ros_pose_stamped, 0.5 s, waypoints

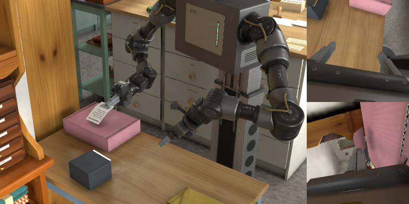R 444 -252 121, 96 23 -14, -13 -3 -99, 0. L 426 148 146, 14 -63 -77, -98 -22 0, 110. Base. Camera 1425 1277 1109, -55 -68 -47, -78 63 0
right_pose: {position: {x: 0.4441, y: -0.2516, z: 0.1206}, orientation: {x: -0.592, y: 0.466, z: -0.406, w: 0.517}}
right_gripper: {position: 0.0003}
left_pose: {position: {x: 0.4258, y: 0.1480, z: 0.1459}, orientation: {x: 0.734, y: -0.586, z: 0.266, w: 0.214}}
left_gripper: {position: 0.1097}
base: {forward: 0.0000, left: 0.0000, turn_left: 0.000}

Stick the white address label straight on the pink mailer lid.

right_pose: {position: {x: 0.4438, y: -0.2549, z: 0.1186}, orientation: {x: -0.592, y: 0.467, z: -0.406, w: 0.516}}
right_gripper: {position: 0.0000}
left_pose: {position: {x: 0.4275, y: 0.1416, z: 0.1468}, orientation: {x: 0.738, y: -0.585, z: 0.261, w: 0.211}}
left_gripper: {position: 0.0697}
